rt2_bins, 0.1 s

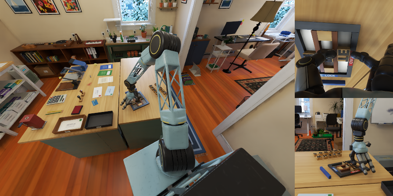R 683 -9 34, 0 0 -100, -5 100 0, 39, tips 0 -32 158, 30 125 157, 0 30 160, -30 125 157. Camera 11 167 846, 60 -31 -74, -45 -89 0

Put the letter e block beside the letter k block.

0 128 128 127 128 128 128 190 128 128 128 128 128 128 128 128 128 128 128 128
